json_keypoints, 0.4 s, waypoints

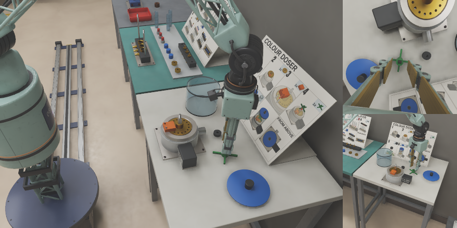R 770 -408 69, 0 0 -100, 41 91 0, 48. Base. Camera 426 -978 786, 18 71 -68, 97 -24 1
{"arm": {"points": [770.3, -407.7, 189.2, 756.0, -438.9, 69.2, 783.8, -376.8, 69.1]}, "base": [0.0, 0.0, 0.000]}

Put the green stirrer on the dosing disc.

{"arm": {"points": [769.8, -408.1, 167.1, 757.3, -437.2, 47.1, 782.5, -379.4, 47.1]}}
